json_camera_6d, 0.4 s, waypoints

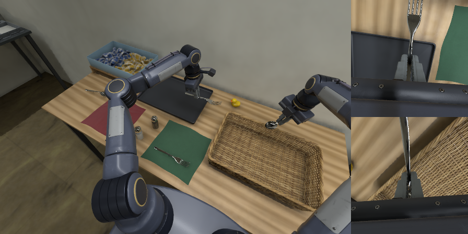R 472 20 700, -4 53 85, 37 79 -49, 6. L 109 -112 801, 22 62 75, -44 75 -49, 8. Base. Head 25 52. Camera 716, 0 -61 -79
{"right": {"position": [0.472, 0.020, 0.700], "rotation": [0.930, -0.292, 0.224, 0.367, 0.794, -0.485], "gripper": 0.006}, "left": {"position": [0.109, -0.112, 0.801], "rotation": [0.869, 0.222, -0.442, -0.441, 0.750, -0.493], "gripper": 0.008}, "base": [0.000, 0.000, 0.000], "head": [0.436, 0.907]}

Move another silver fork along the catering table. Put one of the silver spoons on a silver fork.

{"right": {"position": [0.441, 0.038, 0.678], "rotation": [0.687, -0.576, 0.444, 0.724, 0.602, -0.338], "gripper": 0.000}, "left": {"position": [0.052, -0.105, 0.788], "rotation": [0.873, 0.216, -0.437, -0.434, 0.752, -0.496], "gripper": 0.000}, "base": [0.000, 0.000, 0.000], "head": [0.435, 0.907]}
